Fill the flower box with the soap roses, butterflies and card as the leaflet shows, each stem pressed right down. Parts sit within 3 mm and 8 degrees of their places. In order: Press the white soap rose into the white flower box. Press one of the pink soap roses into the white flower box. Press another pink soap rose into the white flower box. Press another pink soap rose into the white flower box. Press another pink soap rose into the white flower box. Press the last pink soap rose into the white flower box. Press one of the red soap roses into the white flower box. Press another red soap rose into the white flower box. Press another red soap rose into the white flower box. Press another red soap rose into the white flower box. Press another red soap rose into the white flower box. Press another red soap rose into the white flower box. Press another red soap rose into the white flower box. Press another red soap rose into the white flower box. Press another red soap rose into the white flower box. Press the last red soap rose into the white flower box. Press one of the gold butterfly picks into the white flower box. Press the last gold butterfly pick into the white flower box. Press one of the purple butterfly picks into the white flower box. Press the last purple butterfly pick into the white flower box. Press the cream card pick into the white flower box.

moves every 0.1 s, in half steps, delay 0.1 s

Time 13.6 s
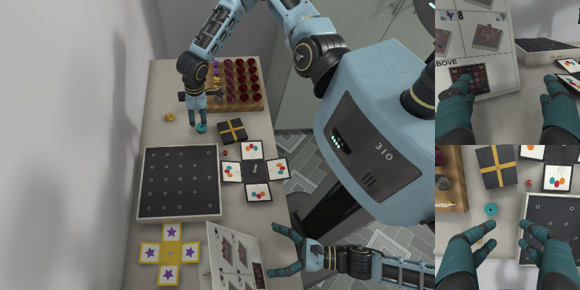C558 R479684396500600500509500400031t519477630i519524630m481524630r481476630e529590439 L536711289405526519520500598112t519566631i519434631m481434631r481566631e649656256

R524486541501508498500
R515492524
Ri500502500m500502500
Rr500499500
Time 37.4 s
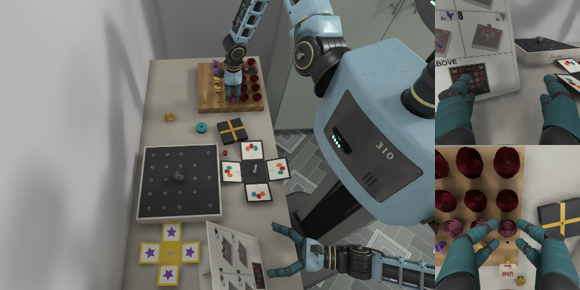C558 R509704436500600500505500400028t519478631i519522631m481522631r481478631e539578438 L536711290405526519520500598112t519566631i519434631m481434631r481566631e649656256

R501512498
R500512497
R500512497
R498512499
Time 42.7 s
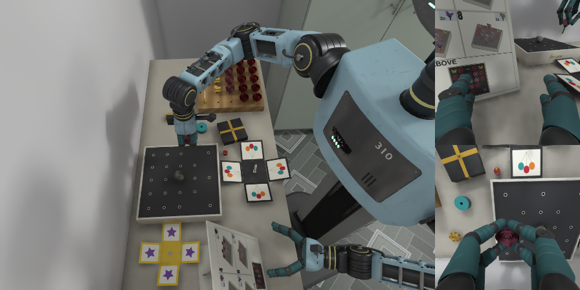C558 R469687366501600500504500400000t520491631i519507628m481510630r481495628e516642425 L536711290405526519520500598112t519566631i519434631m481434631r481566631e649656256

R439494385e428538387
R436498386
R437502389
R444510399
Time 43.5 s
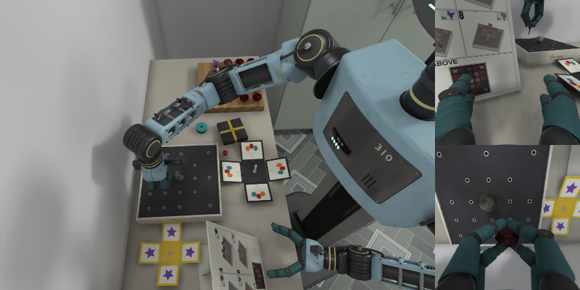C558 R452691335502600500505500400000t520491631i519507628m481510630r481495628e500649393 L536711289405526519520500598112t519566631i519434631m481434631r481566631e649656256

R496532495
R498518499
Rt498508497i500495498m500489496r500504499
Rr500503499
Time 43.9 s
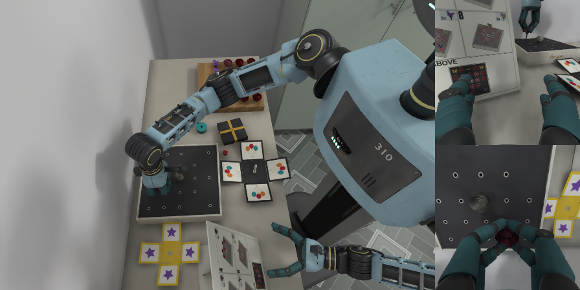C558 R451697334501600500505500400000t520491631i519507628m481510630r481495628e501650391 L536711289405526519520500598112t519566631i519434631m481434631r481566631e649656256

hold
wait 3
R503498502
hold
hold
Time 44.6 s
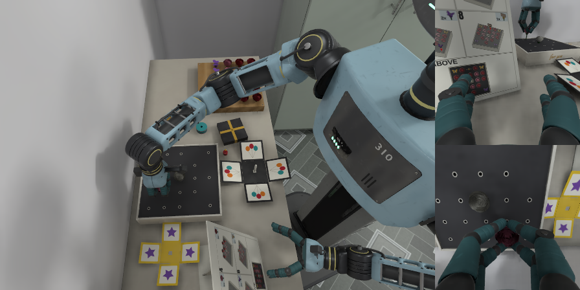C558 R451697334500600500505500400000t520491631i519507629m481510631r481494628e501650392 L536711289405526519520500598112t519566631i519434631m481434631r481566631e649656256

hold
hold
R503502502
R503504502
R503506502
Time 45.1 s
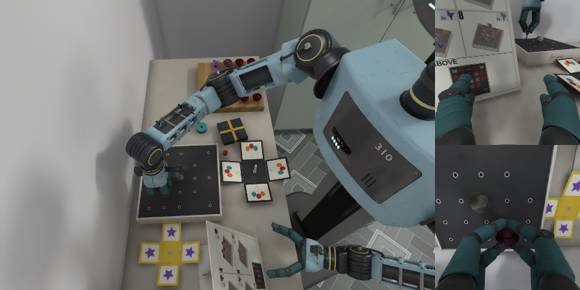C558 R451697334500600500505500400000t520491631i519507629m481510631r481494628e501650392 L536711289405526519520500598112t519566631i519434631m481434631r481566631e649656256

R503506502
R502508501
R502508501
R502508501
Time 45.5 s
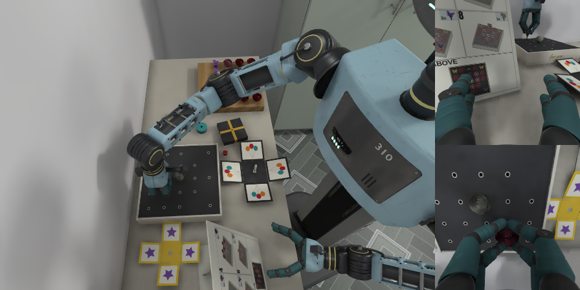C558 R452698334500600500505500400000t520491631i519507629m481510631r481494628e501651392 L536711289405526519520500598112t519566631i519434631m481434631r481566631e649656256

R503508502
R503510502
R503512502
R502514501t498509496i500494498m500488495r500505498
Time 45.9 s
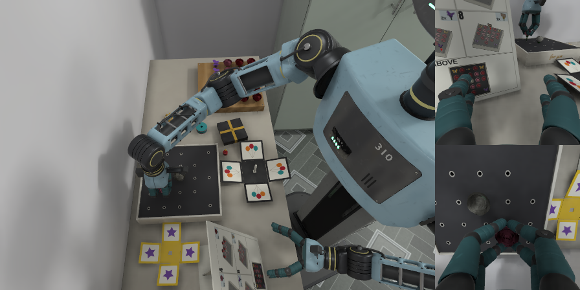C558 R452700334500600500505500400000t520491631i519507629m481510631r481494628e502651392 L536711289405526519520500598112t519566631i519434631m481434631r481566631e649656256

R502514501t498510496i500492497m500486494r500507497
R502514501t498511495i500491496m500484493r500508496
R503514500i500490495m500484492r500509496
R503514500t498511495
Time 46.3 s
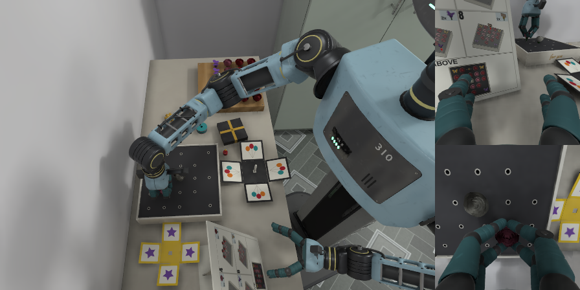C558 R451703334500600500505500400000t520492631i519507629m481510631r481495628e502652392 L536711289405526519520500598112t519566631i519434631m481434631r481566631e649656256

R500514500
R500512500
R500510500
R502508501t498508496i500495498m500488495r500504498
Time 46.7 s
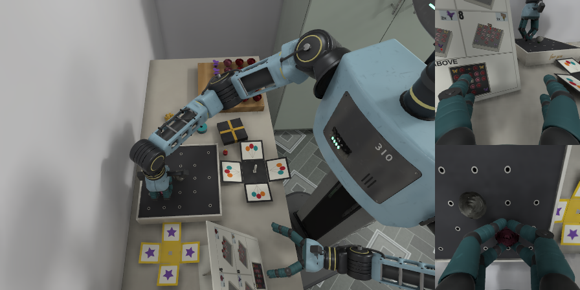C558 R451705334500600500505500400000t520492631i519507629m481510631r481495628e502652391 L536711289405526519520500598112t519566631i519434631m481434631r481566631e649656256

R502508501m500489495
R503506502t498509496m500488495
Rt498510496i500492497m500486494r500506497
R502500501i500491496m500484493r500507497
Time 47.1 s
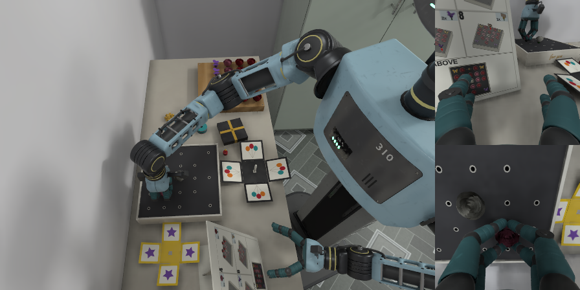C558 R451706334500600500505500400000t520492631i519507629m481510631r481495628e502652391 L536711289405526519520500598112t519566631i519434631m481434631r481566631e649656256

Rt498510496
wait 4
R502500504t499508496i500493497m500487494r500505497
Rt499500499i500502500m500497498r500496501
Rt499490500i500512502m500508500r500486503
Rt499486500i500515502m500512500r500483503
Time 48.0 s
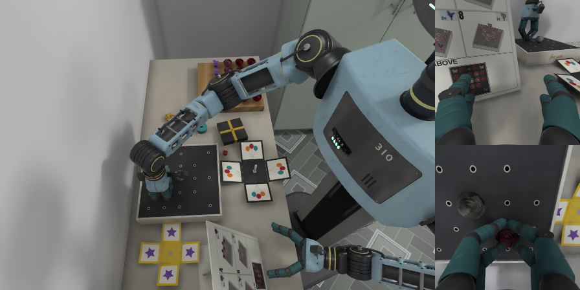C558 R451706334500600500505500400000t521491631i519507629m481510631r481495628e502652391 L536711289405526519520500598112t519566631i519434631m481434631r481566631e649656256

Rt499486500i500515502m500512500r500484502
Rt499493500i500511501m500510500r500492501
Rt499498500i500504500m500504500r500497500
Rt499501500i500499500m500500501
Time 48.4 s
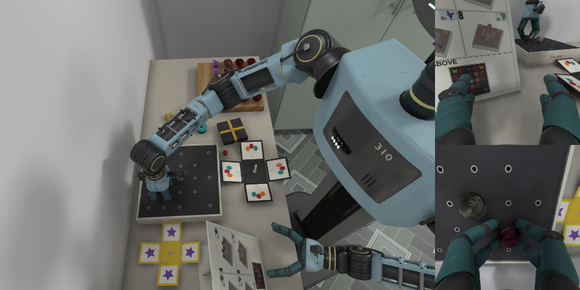C558 R451706335500600500505500400031t519477631i519524631m481523631r481478631e502653392 L536711289405526519520500598112t519566631i519434631m481434631r481566631e649656256

Ri500498500m500498500
hold
Rm500499500
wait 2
R503486500
R503472500
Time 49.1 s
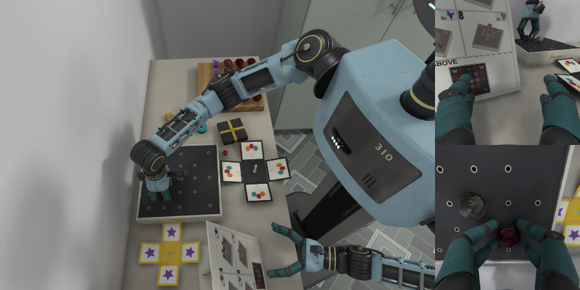C558 R451705334500600500505500400028t518478631i519522631m481522631r481477631e502652392 L536711289405526519520500598112t519566631i519434631m481434631r481566631e649656256

R500454500
R501442508
R515444534r500501500
R531454564
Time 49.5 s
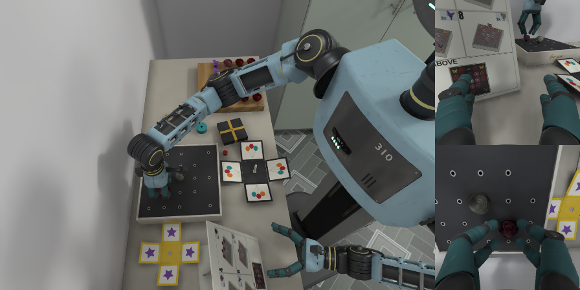C558 R451698335500600500505500400028t518478631i519522631m481522631r481477631e501651392 L536711289405526519520500598112t519566631i519434631m481434631r481566631e649656256

R548474589
R554488601
R556496608
R555498610
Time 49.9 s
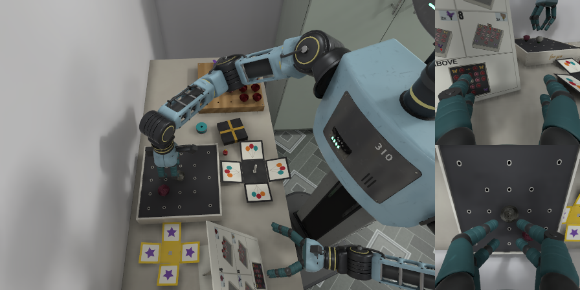C558 R460693352499600499505499400028t518478631i519522631m481522631r481478631e508648412 L536711289405526519520500598112t519566631i519434631m481434631r481566631e649656256

R556498611
R559496610
R559498610
R559500613
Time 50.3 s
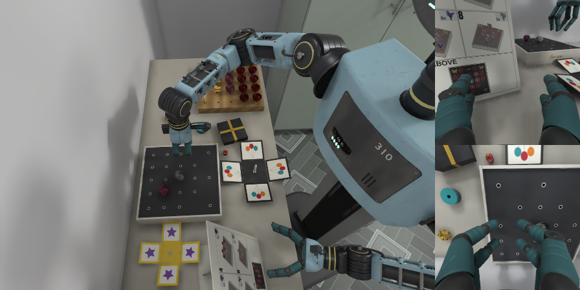C558 R468693369499600499505499400028t518478631i519522631m481522631r481478631e516641426 L536711289405526519520500598112t519566631i519434631m481434631r481566631e649656256

R557504609501498498500
R554504604e506248522
R551500602
R549494608
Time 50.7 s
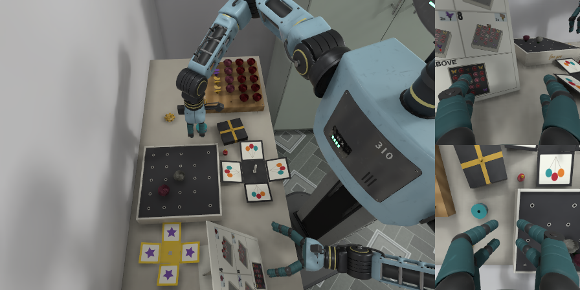C558 R478694388499600500506500400028t518478631i519522631m481522631r481478631e522608439 L536711290405526519520500598112t519566631i519434631m481434631r481566631e649656256

R554490614
R558490615
R561492615
R559496613
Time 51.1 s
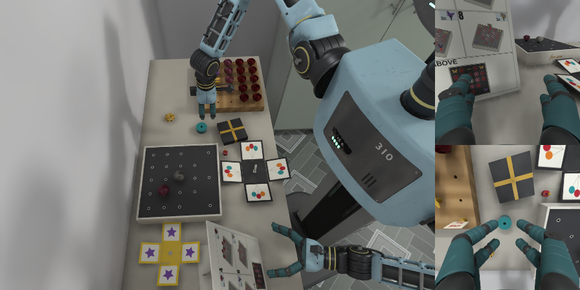C558 R487693408500600499506499400028t518478631i519522631m481522631r481478631e527581435 L536711289405526519520500598112t519566631i519434631m481434631r481566631e649656256

R561498612
R559498610
R559500608
R557504604
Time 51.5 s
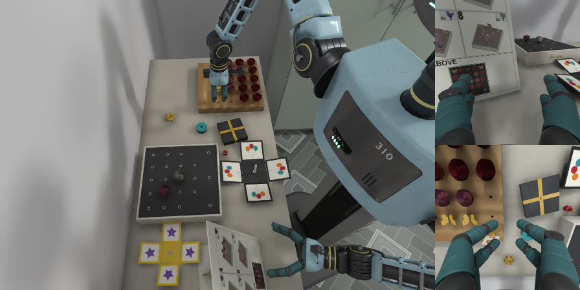C558 R497693428499600499505499400028t518478631i519522631m481522631r481478631e536574434 L536711290405526519520500598112t519566631i519434631m481434631r481566631e649656256

R552512597
R548522589
R539530570
R528536549
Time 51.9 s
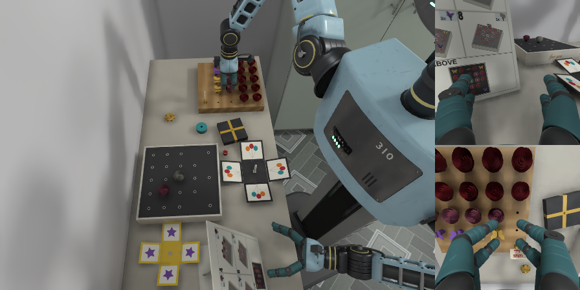C558 R506696444499600499505499400028t518478631i519522631m481522631r481478631e544575437 L536711290405526519520500598112t519566631i519434631m481434631r481566631e649656256

R515534527
R506528509
R502518501
hold
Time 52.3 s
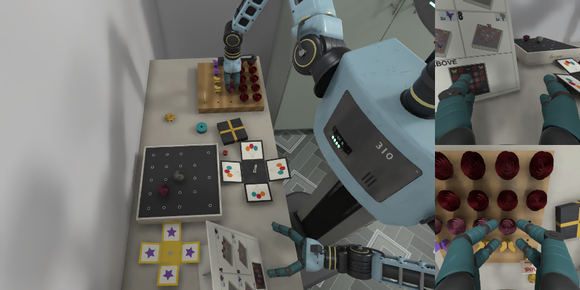C558 R508702449500600499506499400028t518478631i519522631m481522631r481478631e544579439 L536711290405526519520500598112t519566631i519434631m481434631r481566631e649656256

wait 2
R500498497
hold
R498498496
hold
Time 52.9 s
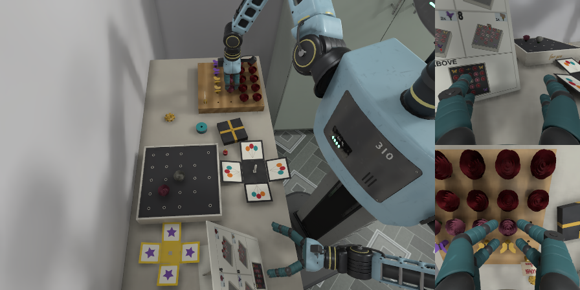C558 R508702450500600500506500400028t518478631i519522631m481522631r481478631e543580440 L536711290405526519520500598112t519566631i519434631m481434631r481566631e649656256

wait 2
R500500497
R500506497
R500510497
R501512498
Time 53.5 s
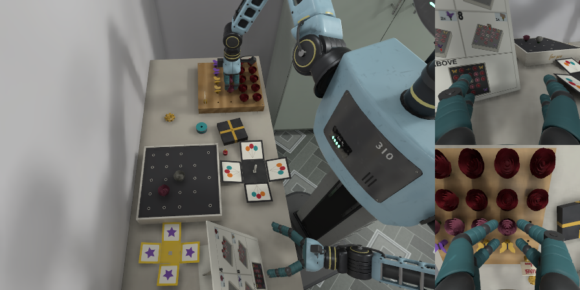C558 R508703449500600500506500400028t518478631i519522631m481522631r481478631e543580440 L536711290405526519520500598112t519566631i519434631m481434631r481566631e649656256

R501512498
R500514497
R498514499
R498514499
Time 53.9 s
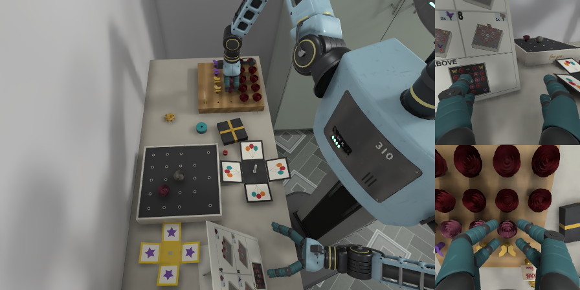C558 R508705449500600500505500400028t518478631i519522631m481522631r481478631e542582440 L536711290405526519520500598112t519566631i519434631m481434631r481566631e649656256

R500514500
R502512497
R502512497
R502510497
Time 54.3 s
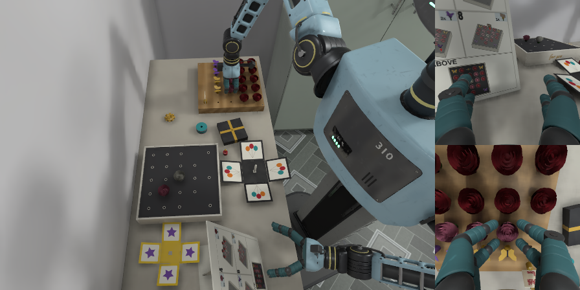C558 R508708449500600500506500400028t518478631i519522631m481522631r481478631e540584441 L536711290405526519520500598112t519566631i519434631m481434631r481566631e649656256

hold
hold
hold
hold
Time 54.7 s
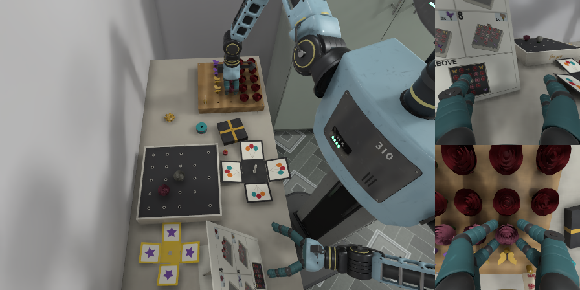C558 R508709449500600500505500400028t518478631i519522631m481522631r481478631e540585441 L536711290405526519520500598112t519566631i519434631m481434631r481566631e649656256

hold
hold
R502500501
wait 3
Rt500501501i500498500m500497500r500502500
Rt500504501i500495500m500495500r500505500
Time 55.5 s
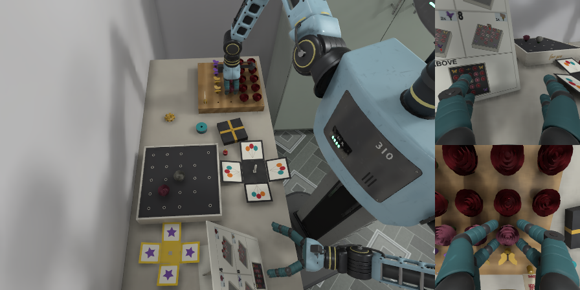C558 R508709449500600500506500400028t518478631i519522631m481522631r481478631e540585441 L536711290405526519520500598112t519566631i519434631m481434631r481566631e649656256

Rt500504500m500495500
Rt500506500i500495500m500495500r500505500
Rt500506500i500495500m500495500r500505500
Rt500505500i500495500m500495500r500505500
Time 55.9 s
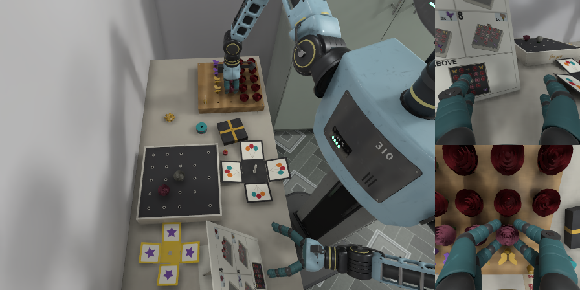C558 R508709449500600500506500400016t518484631i519516631m481516631r481484631e540585441 L536711290405526519520500598112t519566631i519434631m481434631r481566631e649656256

Rt500501500i500498500m500499500r500505500
Rt500503498i500496498m500495498r500504498
Rt500506497i500491496m500490495r500508496
Rt500509497i500487495m500485494r500512495
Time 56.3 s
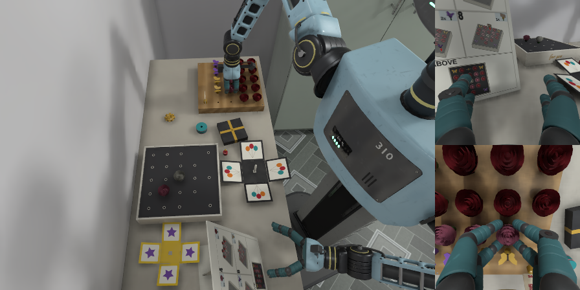C558 R508709449500600500505500400013t518486631i519515631m481515631r481486631e540585441 L536711290405526519520500598112t519566631i519434631m481434631r481566631e649656256

Rt500508497
Rm500488495
hold
R500492497r500511495
R501484496
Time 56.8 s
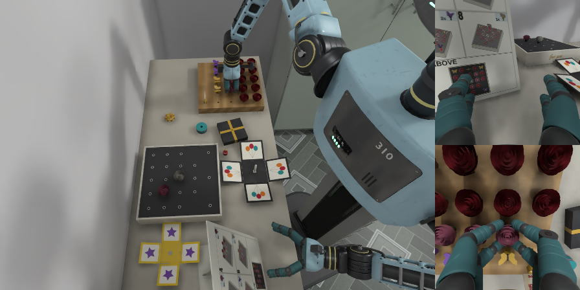C558 R508709449500600500505500400010t519487630i519514630m481513630r481487630e540585441 L536711290405526519520500598112t519566631i519434631m481434631r481566631e649656256

R501468496
R501452498
R498434496e529454485
R495422494
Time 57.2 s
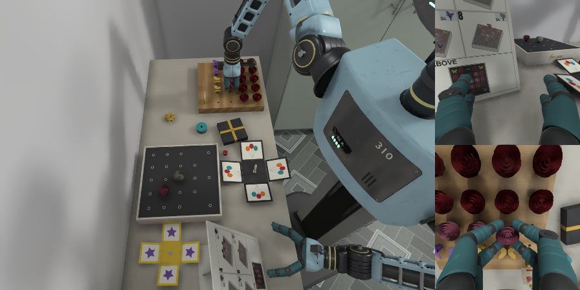C558 R508705449500600500506500400010t519487630i519514630m481513630r481487630e542582440 L536711290405526519520500598112t519566631i519434631m481434631r481566631e649656256

R482420471
R465424443
R447440417
R437458401e467476477
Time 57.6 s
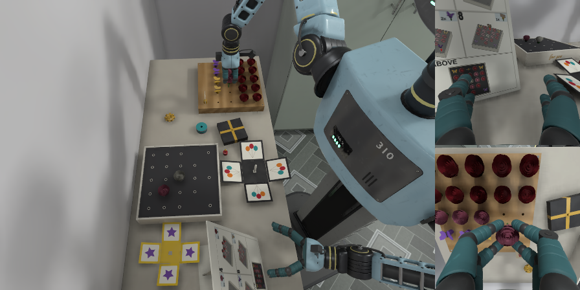C558 R504690443500600500505500400010t519487630i519514630m481513630r481487630e546571435 L536711290405526519520500598112t519566631i519434631m481434631r481566631e649656256

R430478391
R428490387
R426496386
R428496387
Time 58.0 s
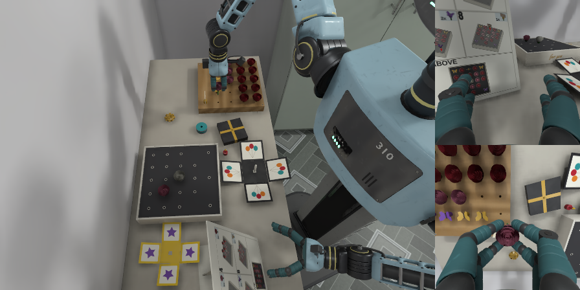C558 R494686427500600501506501400010t519487630i519514630m481513630r481487630e539570433 L536711290405526519520500598112t519566631i519434631m481434631r481566631e649656256

R431498389e438536498
R434498389
R435502390
R435502390e438574505
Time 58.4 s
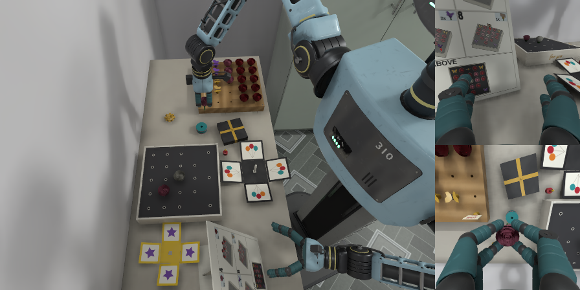C558 R482686408501600501506501400010t519487630i519514630m481513630r481487630e528576432 L536711290405526519520500598112t519566631i519434631m481434631r481566631e649656256

R434504392e434582500
R433502396499502502500e428570483
R432500398
R433500393
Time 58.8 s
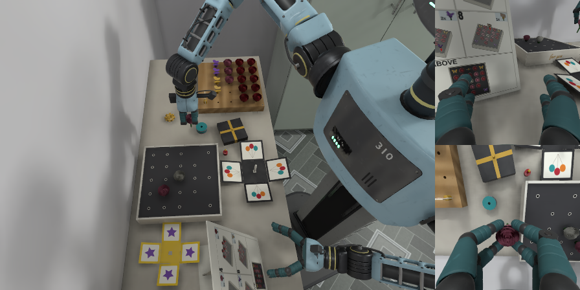C558 R470686389501600501506501400010t519487630i519514630m481513630r481487630e516589432 L536711290405526519520500598112t519566631i519434631m481434631r481566631e649656256

R432502388
R436504386
R443514396
R453526414
